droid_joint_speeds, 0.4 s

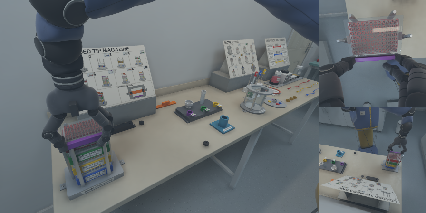R joints 122 -1 -117 85 -66 31 -60, 783 176 220, 5 -2 -100, -56 -83 -1, 85, tips 0 -55 177, 15 64 177, -15 39 177. Torso joints 604. Base. Camera 433 357 542, 44 -74 -50, -85 -53 4

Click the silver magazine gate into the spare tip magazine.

[0.01, 0.00, 0.00, 0.00, 0.00, 0.01, 0.00, 0.41, 0.000, -0.048, 0.002, 0.000, 0.066, -0.001, 0.000, 0.008, 0.000, 0.000, 0.000, 0.000, 0.000]
